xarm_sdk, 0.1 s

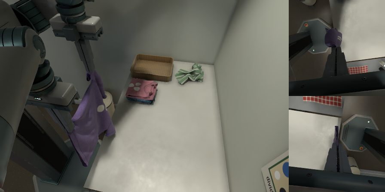R 351 -110 355, 0 0 -100, -100 1 0, 3. L 352 88 421, 0 0 -100, 100 -1 0, 2. Base. Camera 624 -321 772, -13 66 -74, 98 19 -1
right.set_servo_cartesian([351.3, -109.8, 355.1, 179.8, 0.2, -90.4])
right.set_gripper_position(21)
left.set_servo_cartesian([351.9, 87.7, 420.9, 179.9, -0.2, 89.3])
left.set_gripper_position(11)
base.move(0.0, 0.0, 0.0)

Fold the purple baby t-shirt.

right.set_servo_cartesian([351.2, -109.8, 355.1, 179.8, 0.2, -90.4])
right.set_gripper_position(14)
left.set_servo_cartesian([351.9, 87.8, 421.0, 180.0, -0.2, 89.4])
left.set_gripper_position(0)
base.move(0.0, -0.2, 0.0)
